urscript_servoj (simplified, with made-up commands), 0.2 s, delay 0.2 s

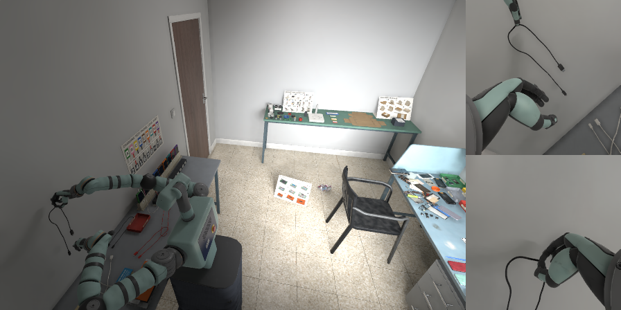R joints 124 13 -64 35 82 -63 92, 666 160 1314, 35 56 -75, 93 -15 33, 0, tips 15 34 91, 16 44 92, 5 38 54. L joints 96 91 -66 131 83 -81 96, 499 245 1145, 34 -1 -94, -94 0 -34, 28, tips 13 -19 104, 18 -59 105, 4 -60 105. Torso joints 236. Base. Camera -372 740 2147, 19 -81 -55, -97 -22 -1
right: servoj([2.1655, 0.2258, -1.1221, 0.6157, 1.4366, -1.1012, 1.5981])
right: rq_move(255)
right: set_thumb([0.015, 0.034, 0.091])
right: set_index([0.016, 0.044, 0.092])
right: set_middle([0.005, 0.038, 0.054])
left: servoj([1.6835, 1.5949, -1.1561, 2.2928, 1.4568, -1.4211, 1.6798])
left: rq_move(166)
left: set_thumb([0.013, -0.019, 0.104])
left: set_index([0.018, -0.059, 0.105])
left: set_middle([0.004, -0.060, 0.105])
set_torso([0.236])
set_base([0.000, 0.000, 0.0000])

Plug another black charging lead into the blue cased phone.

right: servoj([2.1628, 0.2327, -1.1223, 0.6257, 1.4361, -1.1021, 1.6021])
right: set_thumb([0.015, 0.037, 0.089])
right: set_index([0.017, 0.041, 0.090])
left: servoj([1.6858, 1.5905, -1.1567, 2.2924, 1.4573, -1.4272, 1.6838])
left: rq_move(165)
left: set_thumb([0.013, -0.018, 0.104])
left: set_index([0.018, -0.060, 0.105])
left: set_middle([0.003, -0.060, 0.105])
set_base([-0.002, -0.063, 0.0014])
